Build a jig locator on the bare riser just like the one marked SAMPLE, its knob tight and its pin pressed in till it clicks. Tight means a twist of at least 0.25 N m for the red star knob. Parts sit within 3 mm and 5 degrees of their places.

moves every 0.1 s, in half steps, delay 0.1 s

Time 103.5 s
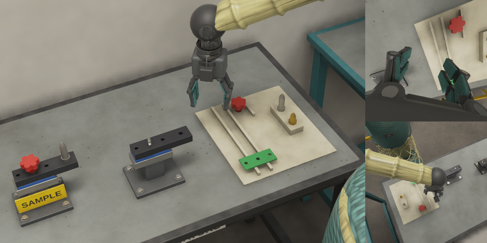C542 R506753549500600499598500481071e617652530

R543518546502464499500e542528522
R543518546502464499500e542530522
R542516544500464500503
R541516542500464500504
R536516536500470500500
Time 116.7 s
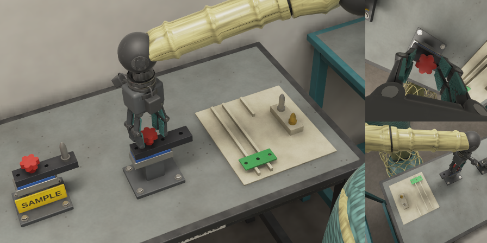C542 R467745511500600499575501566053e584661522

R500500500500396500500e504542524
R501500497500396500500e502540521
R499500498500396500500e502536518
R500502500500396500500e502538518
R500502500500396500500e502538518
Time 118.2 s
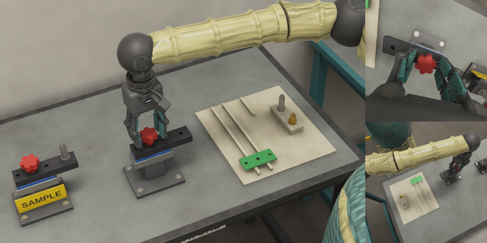C542 R467745511500600499415500447053e585690535

R499500498501460502500
hold
R500500500500500500500
R500500500500500500475
hold
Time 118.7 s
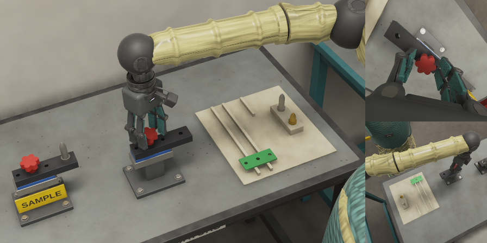C542 R467745511500600499432500426053e585691535

hold
hold
hold
hold
R499500498500520500500e500500500
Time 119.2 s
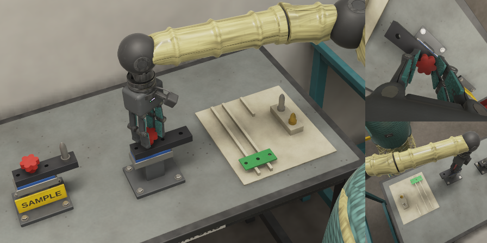C542 R467745511500600500432500426037e585691535

R499500498500560500500e499494498
R499500498500588500500
R499500498500598500500e503474493
R499500498500600500500e501480494
R499498498500600500500
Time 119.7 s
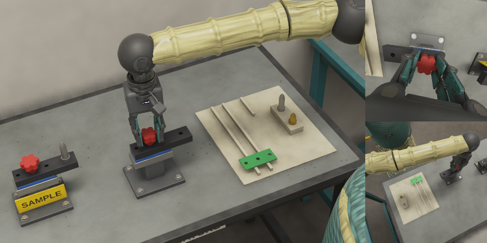C542 R467745511500600500401500485037e586688535

R499498498500600500500e499474491
R499498498500602500500
R500498500500604500500e500470490
R500498500500604500500
R500498500500604500500e498468487
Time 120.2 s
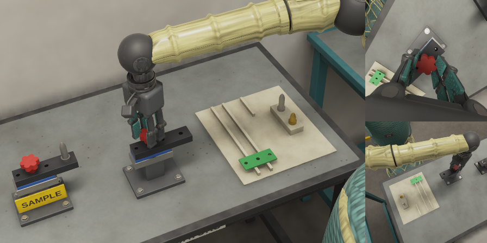C542 R467745511500600499433500574037e586680532

R499498498500604500500
R500498500500606500500e498462482
R500498500500606500500e496466483
R500498500500604500500
R500498500500604500500e494460477
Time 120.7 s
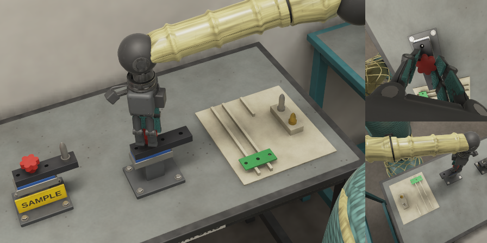C542 R467745511500600499527500596037e585671528

R500498500500604500500
R500498500500604500500e494460473
R500498500500606500500
R500496500500606500500e491458470
R500496500500604500500
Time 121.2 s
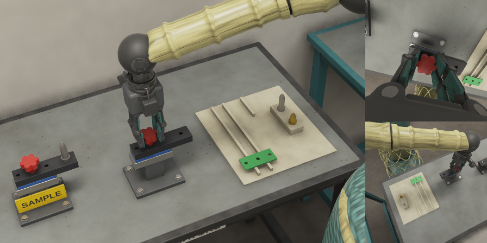C542 R467746511500600499592500538037e584659520

R500496500500604500500e490456463
R500496500500604500500
R500496500500604500500e486456454
R500496500500604500500e483458454
R500496500500604500500e481458450
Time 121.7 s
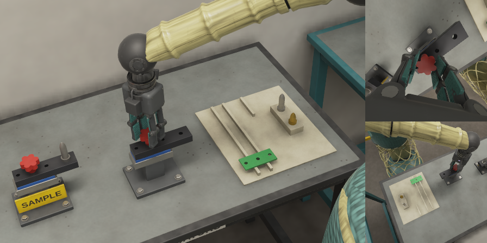C542 R467746511500600499576499435037e580647510

R500494500502594499500
R500494500502556499500e489478469
R500494500500518500500
R501494502500502500500
hold
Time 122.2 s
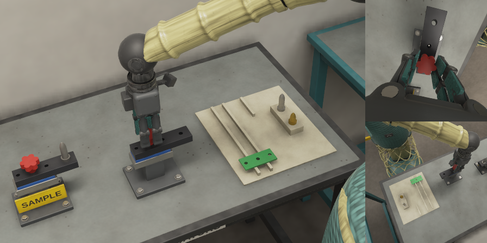C542 R467746511500600499530499405037e577640501

R500494500500500500516
hold
hold
hold
R500502500502488499500
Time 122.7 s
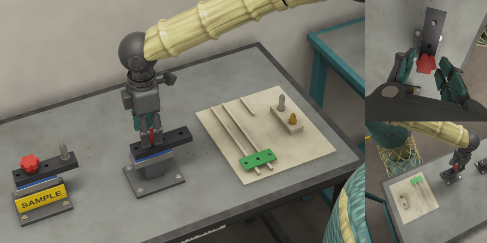C542 R467745511500600499530499404053e577640501

R500502500500450500500
R500502500500414500500e517536546
R501502502500398500500
R500502500500396500500e518544551
R499500498500396500500
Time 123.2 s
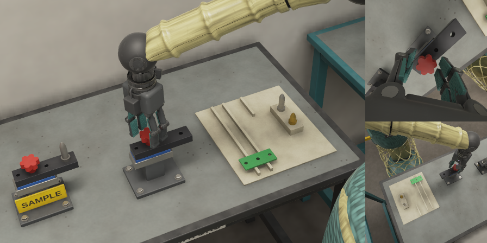C542 R467745511500600499576500435053e580646508

R500500500500396500500e513546544
R500502500500396500500e512550543
R500502500500396500500e510548537
R501500497500396500500e507544532
R501500497500396500500e507542529
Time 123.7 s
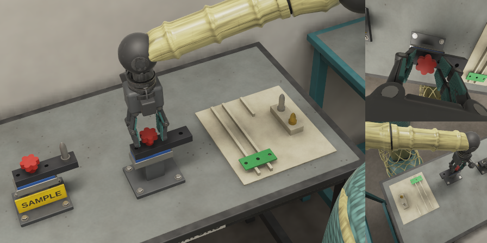C542 R467745511500600499592500539053e584659520

R500500500500396500500e505540525
R500502500500396500500e504542524
R500500500500396500500e503542522
R499500498500396500500e502540521
R499500498500396500500e501538519
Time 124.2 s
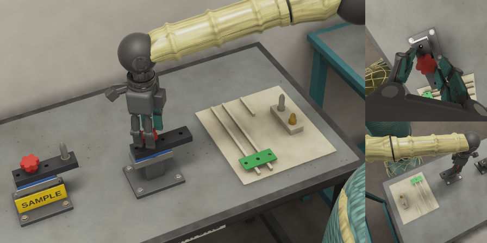C542 R467745511500600499516501599053e585670528

R500502500501396502500e501536516
R500502500501396502500e502532513
R502500499500396500500e499534513
R499498498500396500500e499534513
R500502500500396500500e498534511
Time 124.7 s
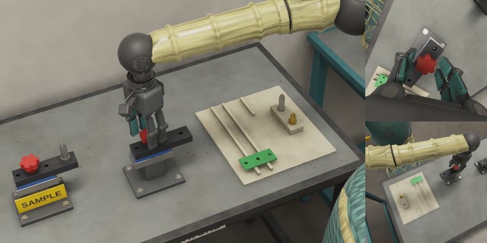C542 R467745511500600499432501574053e586680532

R500502500500398500500
R500500500500400500500e500526507
R499498498501400502500e498528508
R500502500500402500500e500526507
R500500500500400500500e499524506
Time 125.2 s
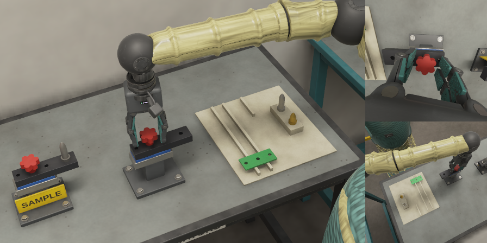C542 R467745511500600499403500475053e585688535

R502500499500402500500e499524506
R500500500500436500500
R500500500500476500500
hold
R499500498500500500475
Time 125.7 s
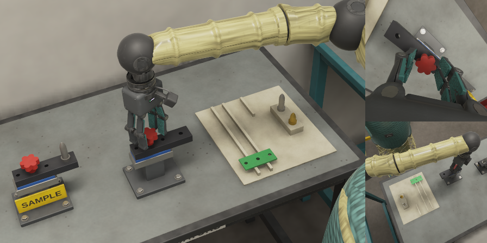C542 R467745511500600499433499426053e585693536

R500500500
hold
hold
R499500498500504500500
R499500498500534500500e499494498
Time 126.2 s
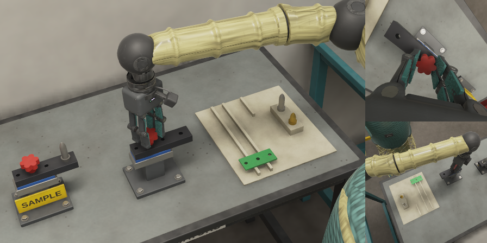C542 R467745511500600499433500426038e585692536

R499500498500574500500e501486497
R499500498500596500500e502480496
R499500498500600500500e501478494
R499500498500598500500e500474493
R499500498502598499500e499474491
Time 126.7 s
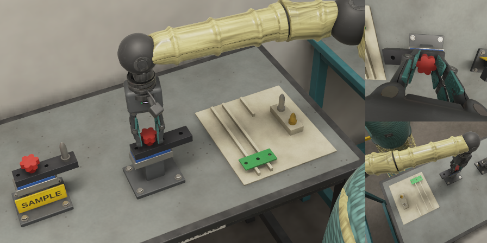C542 R467745511500600499400500493037e586688535

R499500498502600499500
R500500500500604500500e500470490
R500500500500606500500e499474491
R500500500500604500500
R499500498500604500500e497466485
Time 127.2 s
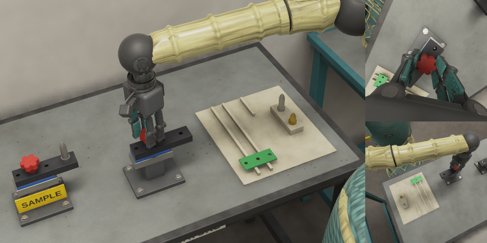C542 R467745511500600499439500579037e586681532

R499498498499604498500
R500498500499604498500e496466483
R500498500500604500500e494468485
R500498500500604500500
R500498500499606498500e494460477
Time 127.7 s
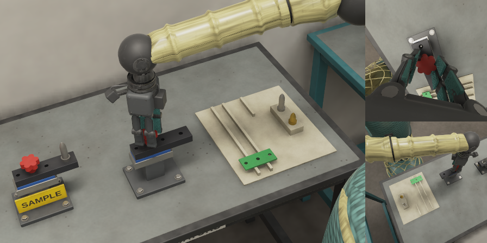C542 R467746511500600500534500594037e585671528

R500498500500606500500
R500498500500604500500e494460473
R500498500500604500500
R500498500500604500500e491458470
R500498500500604500500
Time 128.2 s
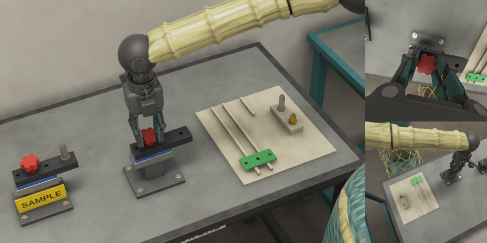C542 R467746511500600500598500521037e584659520

R500498500500604500500e490456463
R500496500500604500500
R500496500500604500500e487458456
R500496500500604500500
R500496500500606500500e481458450
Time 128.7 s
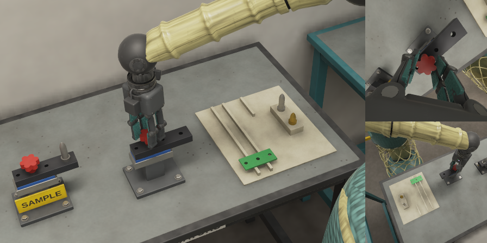C542 R467746511500600499577499436037e580647510

R500496500502580499500
R500496500502538499500
hold
hold
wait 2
R500496500500500500516
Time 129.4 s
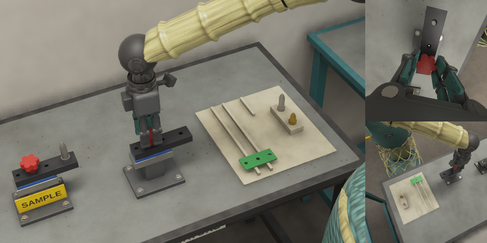C542 R467746511500600499530499405037e577641502

hold
hold
R500500500
R500500500502474499500
R500500500500432500500e513528537
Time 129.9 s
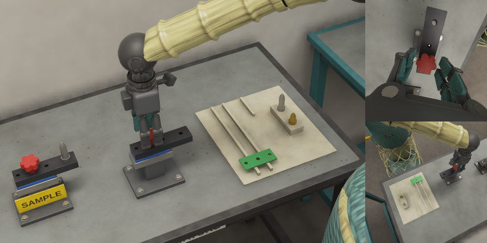C542 R467745511500600499532499405053e577640502

R500502500500406500500e520544554
R501502502500396500500
R502502499500396500500e515546548
R501500497500396500500
R500502500500396500500e511546541
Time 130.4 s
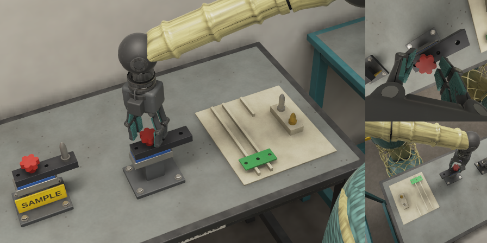C542 R467745511500600499595500468053e582650513

R500500500500396500500e510548539
R499502498500396500500e506548534
R499502498500396500500e506544530
R500500500500396500500e506542527
R500500500500396500500e504542524
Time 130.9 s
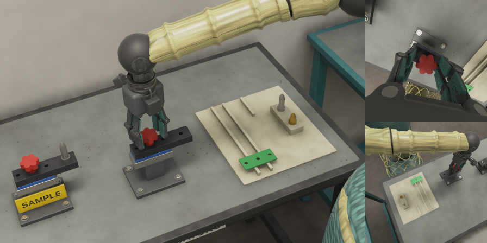C542 R467746511500600499583501555053e584663524

R500500500500396500500e503542522
R499500498500396500500e502540521
R499502498500396500500e501538519
R499502498500396500500e501536516
R500500500501396502500e503534515
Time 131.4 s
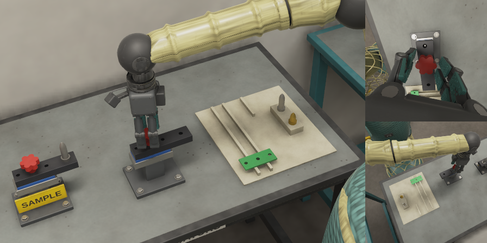C542 R467746511500600499488501599053e585674530

R502500499501396502500e502534513
R502500499500396500500e501532512
R500500500502396499500e497530509
R497500499500396500500
R499502498500398500500e498528508
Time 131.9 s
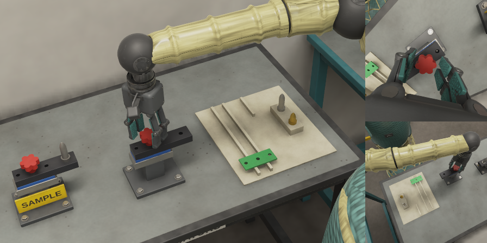C542 R467745511500600499410500543053e586683533

R502500499500400500500e501528509
R503500501500402500500e498530508
R500500500500402500500
R499502498500400500500e498520504
R499500498500412500500e498522504
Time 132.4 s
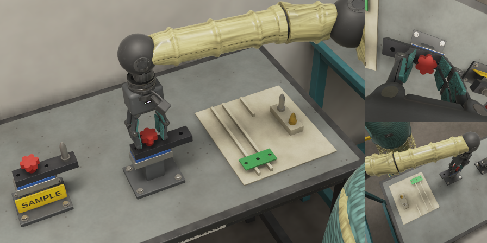C542 R467746511500600499409500459053e585690535

R500500500500452500500
hold
hold
R500500500500500500475
R500500500
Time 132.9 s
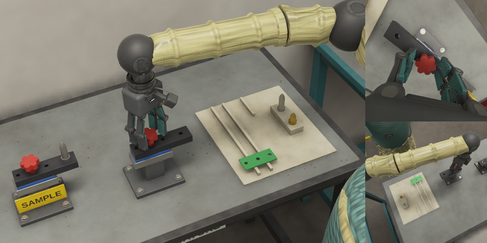C542 R467746511500600499432500426053e585693536

hold
hold
R499500498500514500500
R499500498500552500500e502492499
R499500498500584500500
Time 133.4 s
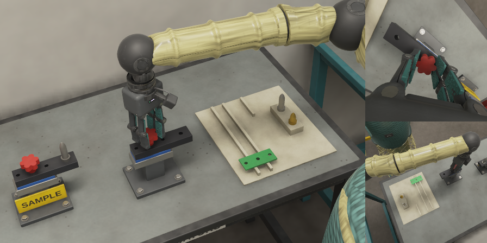C542 R467746511500600499426500433037e585693536

R499500498500596500500e504476495
R499500498500600500500e501480494
R499498498500600500500e501478494
R499498498500600500500e500476493
R499498498500600500500
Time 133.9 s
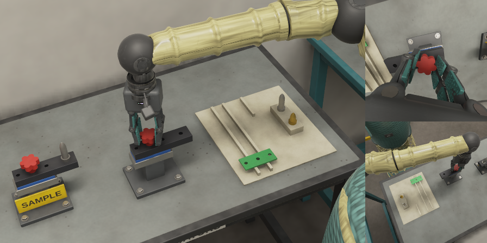C542 R467746511500600499402500520037e586687534

R499498498500600500500e500470490
R499498498500600500500e499474491
R500498500500602500500e498470489
R500498500500604500500e495466486
R500498500500604500500e497466485
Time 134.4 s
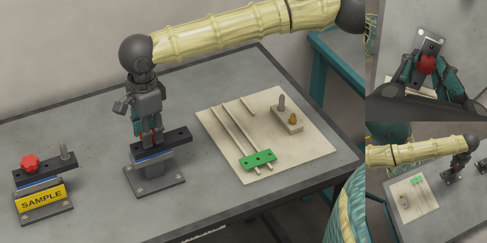C542 R467746511500600499452501588037e586679532

R499498498499606498500e495464482
R500498500499606498500e495464482
R500498500500604500500
R500498500500604500500e494460477
R500498500499606498500e494464477
